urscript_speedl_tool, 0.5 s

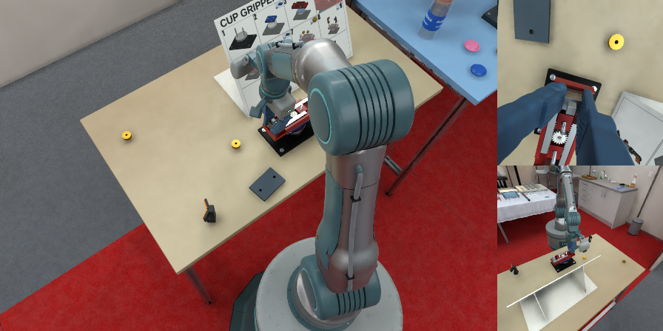R 59 891 579, 0 100 2, -59 -2 81, 19. Base. Camera 991, 0 89 45, 100 0 0

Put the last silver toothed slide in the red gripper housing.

speedl(in_tool([-0.001, -0.001, 0.007, 0.00, 0.00, 0.00]), a=5)
rq_move(255)
set_base([0.000, 0.000, 0.000])
